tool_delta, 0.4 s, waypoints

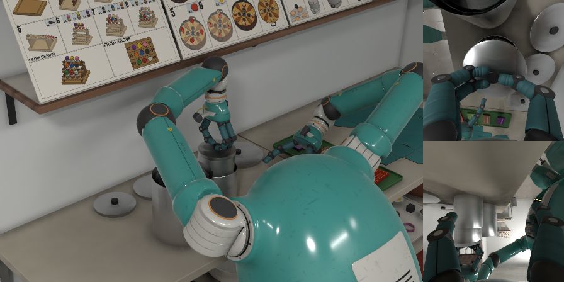R 234 1012 1731, -60 58 -55, 68 0 -74, 126, tips 0 -75 145, 12 74 147, -12 74 147. L 29 925 1692, 4 100 -5, -67 7 74, 12, tips 0 16 129, 12 -14 131, -12 -12 131. Base. Camera 1110, 1 47 88, 100 -1 0

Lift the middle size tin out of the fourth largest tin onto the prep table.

R500500500t500500500i500500499m500499500 L498491443500500500488t500484490i500515491m500514490 B500500500
